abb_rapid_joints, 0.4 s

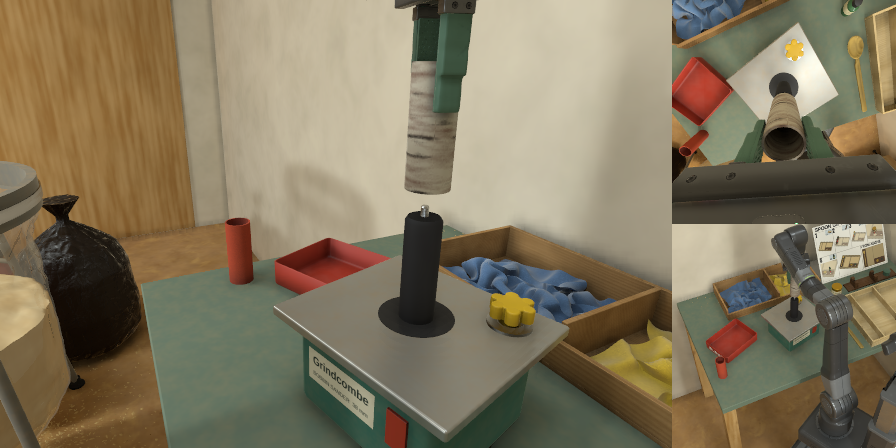R joints 24 20 53 0 106 -160, 458 -246 349, 0 0 -100, -70 -72 0, 42. Torso joints 337. Camera 84 -404 377, 77 54 -35, 58 -82 1
MoveAbsJ [23.6,20.4,53.1,-0.1,106.5,-159.5], vmax, fine, tool0;
g_MoveTo 42.3;
Set_torso [337.4];

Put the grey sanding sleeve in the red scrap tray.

MoveAbsJ [19.9,21.3,52.2,-0.1,106.6,-155.8], vmax, fine, tool0;
g_MoveTo 32.2;
